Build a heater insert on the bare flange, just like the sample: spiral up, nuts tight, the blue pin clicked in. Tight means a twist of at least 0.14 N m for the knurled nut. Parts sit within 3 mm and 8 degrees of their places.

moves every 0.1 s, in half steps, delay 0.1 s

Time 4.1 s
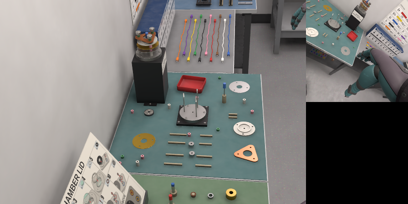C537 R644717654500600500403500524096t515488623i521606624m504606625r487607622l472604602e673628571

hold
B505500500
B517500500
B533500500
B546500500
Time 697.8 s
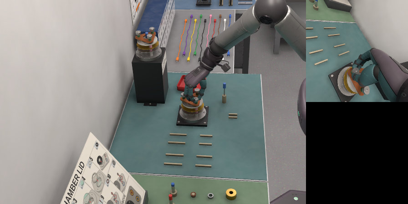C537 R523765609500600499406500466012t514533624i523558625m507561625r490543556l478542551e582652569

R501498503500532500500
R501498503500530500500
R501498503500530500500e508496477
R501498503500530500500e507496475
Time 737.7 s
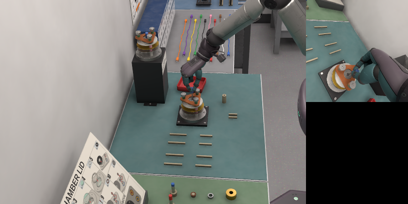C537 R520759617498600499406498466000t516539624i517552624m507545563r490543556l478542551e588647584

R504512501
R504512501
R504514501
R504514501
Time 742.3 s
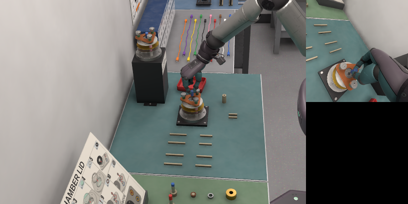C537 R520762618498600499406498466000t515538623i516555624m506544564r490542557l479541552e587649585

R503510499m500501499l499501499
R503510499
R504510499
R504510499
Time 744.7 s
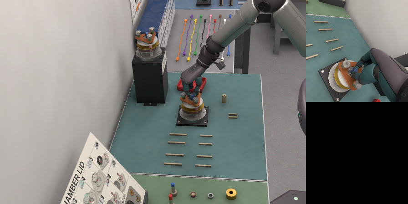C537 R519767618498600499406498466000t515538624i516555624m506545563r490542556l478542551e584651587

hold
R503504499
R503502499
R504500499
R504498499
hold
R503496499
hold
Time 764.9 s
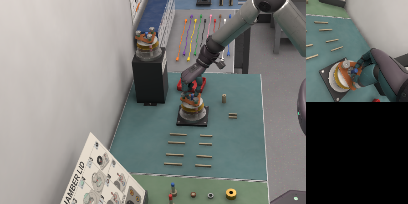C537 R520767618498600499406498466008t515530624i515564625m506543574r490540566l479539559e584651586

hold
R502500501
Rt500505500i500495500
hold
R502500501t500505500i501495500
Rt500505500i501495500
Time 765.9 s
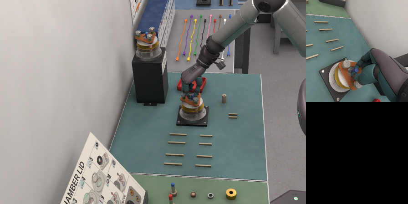C537 R520767618498600499406498466000t515536624i516557625m506544572r490540564l479540558e584651587

Rt502516494i503484494m500500497r500500497
Rm500500497r500500497l501501498
Rm500500497l501501498
R502496501m500500497r500500497l500500498
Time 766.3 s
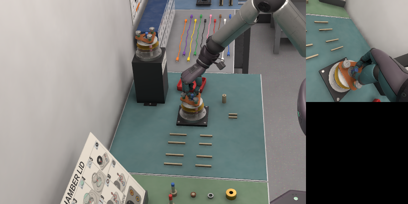C537 R520767618498600499406498466000t515539623i517555625m506544569r490540561l479540555e584651587

Rm500500497l500500498
R502494501m500500497r500501497l500500498
hold
R502492501m500500497r500501498l500501498
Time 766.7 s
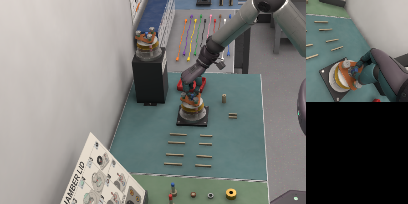C537 R520767618498600499406498466000t515539623i517555625m506544565r490541558l479540553e584651587

R502498501
hold
Rm500501499r499501499l499501499
hold
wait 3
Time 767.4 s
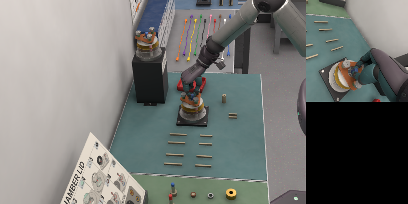C537 R520767618498600499406498466000t515539623i517554625m506545563r489542556l478542551e584651587

R503496499
hold
hold
hold
hold
hold
hold
hold
R502496501
R502494501
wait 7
R502496501
R502498501
R504500501
R504502499
hold
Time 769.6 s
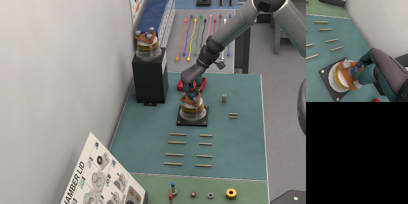C537 R520767618498600499406498466000t515539623i517554625m506545563r489542556l478542551e584651587

R503502499
R502502501
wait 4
R502502501
hold
R502504501
hold
hold
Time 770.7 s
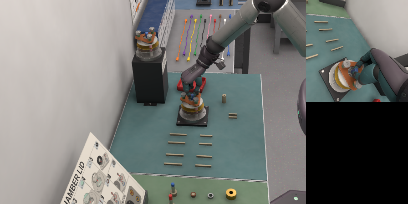C537 R520767618498600499406498466000t515539623i517554624m506545563r489542556l478542551e584651587

hold
hold
hold
hold
hold
R503506499
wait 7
R502506501
hold
R502508501
hold
hold
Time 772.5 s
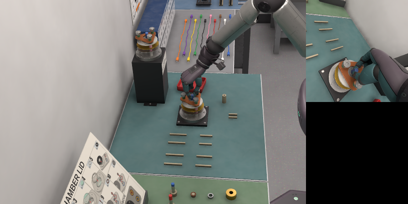C537 R519768618498600499406498466000t515539623i517554624m506545563r489542556l478542551e584652587

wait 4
Rt504515495r500501500
R504506499
R504508499
hold
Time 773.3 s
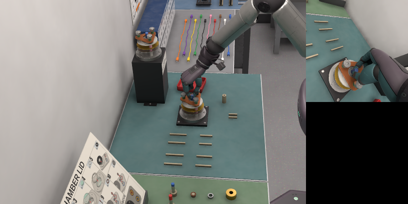C537 R520768618498600499406498466000t515539623i517554624m506545563r489543556l478542551e584652587

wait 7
R504510501
hold
hold
hold
hold
hold
hold
R504508499
R504506499
R502504501
R502502501
hold
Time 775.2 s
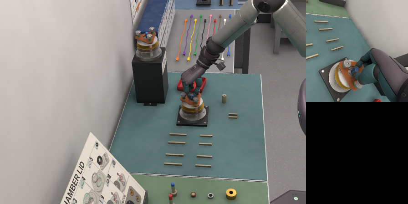C537 R519768618498600499406498466000t515539623i517554624m506545563r489543556l478542551e584652587

R504500499
hold
hold
R502500501
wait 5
R502498501
hold
hold
hold
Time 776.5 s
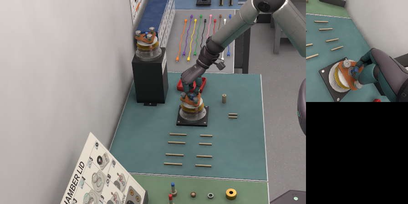C537 R520768618498600499406498466000t515539623i517554625m506545563r489543556l478542551e584651587

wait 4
R504496499
hold
hold
R502496501
Rt501514495i502486494
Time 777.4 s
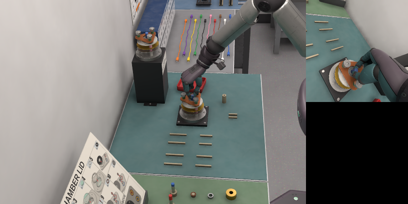C537 R520767618498600499406498466000t515539623i517554625m506545563r489543556l478542551e584651587

hold
hold
hold
hold
R502496501
hold
R502494501
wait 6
R502494501
hold
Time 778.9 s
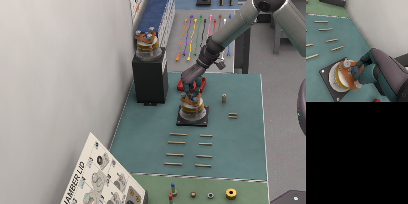C537 R520767618498600499406498466000t515539624i517554625m506545563r489543556l478542551e584651587

R502492501
hold
hold
R503494499t503515494
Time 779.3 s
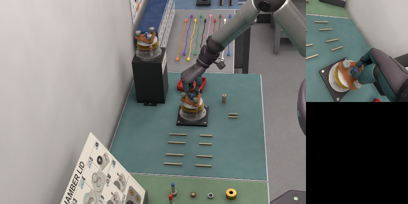C537 R520767618498600499406498466000t515539624i517554625m506545563r489543556l478542551e585651587

hold
hold
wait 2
R502494501
R502494501
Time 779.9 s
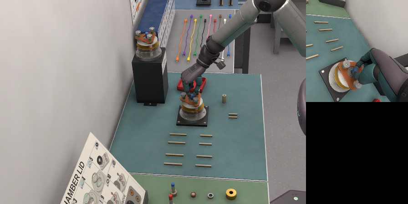C537 R520767618498600499406498466000t515539623i517554625m506545563r489543556l478542551e585651587

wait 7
R502492501
R502490501
R502486501
R503484499
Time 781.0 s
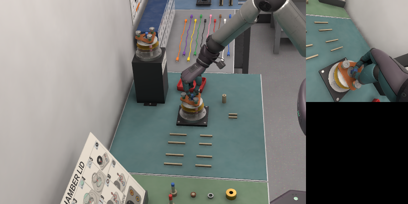C537 R520766618498600499406498466000t515539623i517554625m506545563r489543556l478542551e585650586

R503482499
R503480499
R502476501
R502474501
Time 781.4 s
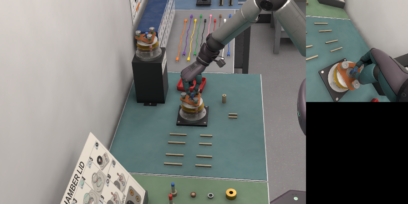C537 R520764618498600499406498466000t515539623i517554625m506545563r489543556l478542551e586649586

R502476501
R502478501
R502480501
R502480501
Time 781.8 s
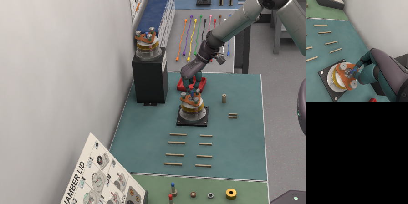C537 R520761618498600499406498466000t515539624i517555625m506545563r489543556l478542551e588648585

R503482499
R502482501t501515494
R502482501
R502484501
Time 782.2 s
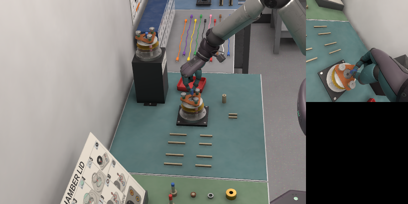C537 R520758618498600499406498466000t515539623i517554625m506545563r489543556l478542551e589647584

R503486499
hold
hold
hold
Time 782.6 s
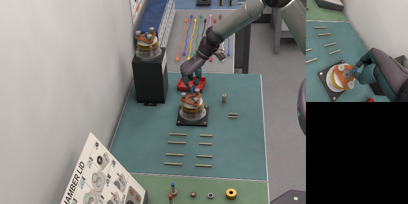C537 R520757618498600499406498466000t514539623i517554625m506545563r489543556l478542551e590646584

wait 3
R502496501
R502498501
hold
hold
R503496499
R503492499
R504488499
R504484501
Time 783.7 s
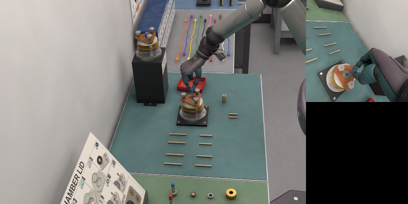C537 R520757618498600499406498466000t514539623i517554625m506545563r489543556l478542551e590646584

R504480501
R502480501
R502482501t503515495
R502486501
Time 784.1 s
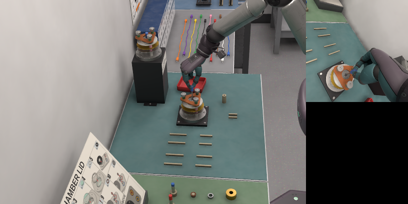C537 R520754618498600499406498466000t514539623i517554625m506545563r489543556l478542551e591645583

R502500501
hold
Ri502485494
hold
